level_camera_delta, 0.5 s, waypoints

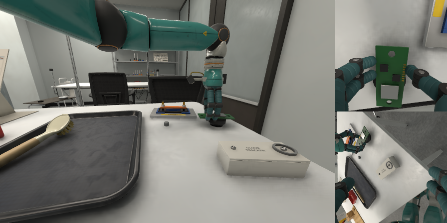R 369 -37 128, -47 77 44, 56 64 -52, 109, tips 0 -64 145, 12 63 146, -12 62 147. L 145 133 407, 0 100 -2, 6 2 100, 42, tips 0 29 145, 12 -30 147, -12 -29 146. Base. Head 22 17. Camera 923, 0 29 96, 100 0 0

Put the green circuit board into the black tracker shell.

R500500500500500500501t500500500i500500500m500499500 L499494500500500500485t500492498i500506499m500506499 B500500500 E501500
